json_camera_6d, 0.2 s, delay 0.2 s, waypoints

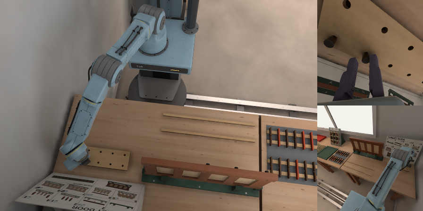R -322 241 1267, 3 40 92, 79 -57 23, 21. Base. Camera 1287, -2 -41 -91
{"arm": {"position": [-0.322, 0.241, 1.267], "rotation": [-0.611, -0.719, 0.332, 0.791, -0.568, 0.225], "gripper": 0.021}, "base": [0.000, 0.000, 0.000]}

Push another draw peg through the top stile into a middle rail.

{"arm": {"position": [-0.322, 0.241, 1.267], "rotation": [-0.617, -0.715, 0.328, 0.786, -0.569, 0.240], "gripper": 0.000}, "base": [0.000, 0.001, 0.000]}
